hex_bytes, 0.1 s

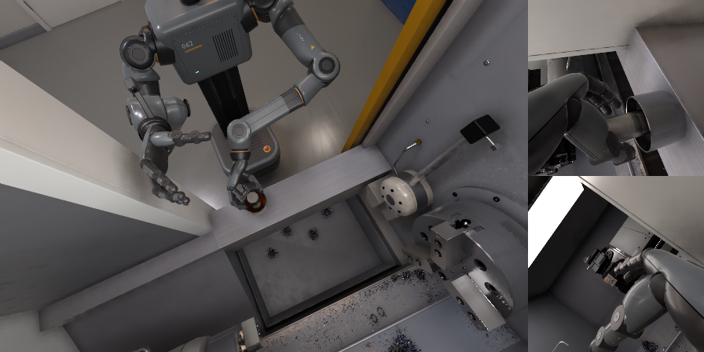R -168 383 163, 94 -17 -30, -32 -13 -94, 96, tips 17 -13 122, 29 106 124, 6 107 125, -18 107 121. L -116 777 196, 54 60 -59, 74 -1 67, 59, tips 17 -9 124, 27 -84 125, 6 -84 125, -13 -42 62. Camera 865, -9 94 33, 100 9 0

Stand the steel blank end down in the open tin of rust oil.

8008008008008008000008008008008008008008008008008008008008008008008008008005FD7FF7F3801800800800800800800800800800
